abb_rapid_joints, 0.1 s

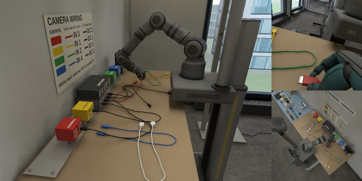R joints 25 53 20 91 146 -85 36, 368 -148 49, -12 -49 -87, -97 25 -1, 3, tips 10 28 104, 16 50 106, 6 37 54. Torso joints 593. Base. Camera 244 1057 495, 12 -90 -41, -99 -14 1
MoveAbsJ [24.7,53.4,19.6,91.1,146.1,-85.2,36.0], vmax, fine, tool0;
g_MoveTo 3.4;
Set_thumb [9.5,27.5,104.1];
Set_index [16.2,49.9,105.8];
Set_middle [5.7,37.2,54.5];
Set_torso [592.7];
Set_base [0.0,0.0,0.0];

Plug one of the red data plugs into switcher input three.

MoveAbsJ [21.6,49.6,21.4,96.4,142.1,-84.4,33.7], vmax, fine, tool0;
g_MoveTo 0.0;
Set_thumb [16.5,39.5,100.1];
Set_index [15.1,37.1,101.4];
Set_middle [5.7,38.2,52.5];
Set_base [0.1,0.0,0.0];
